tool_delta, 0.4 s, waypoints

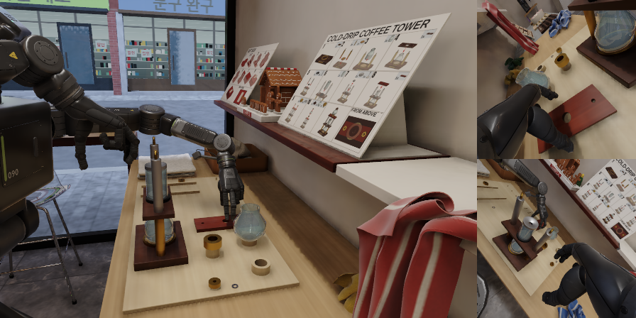R -274 189 642, 0 100 0, 83 0 56, 73, tips 15 3 124, 24 91 125, 6 91 125, -10 41 65, -22 39 59. L -33 455 988, 0 100 -1, -26 0 97, 95, tips 15 10 124, 24 -98 127, 6 -103 126, -10 -40 66, -21 -39 59. Base. Camera 1281, 1 27 96, 100 -2 0

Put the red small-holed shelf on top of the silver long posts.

R500499500500500500501t500500500i500500500m500500500r500500500l500500500 L498497541500499500501t500500500i500497499m500500500r500500500l500500500 B500500500
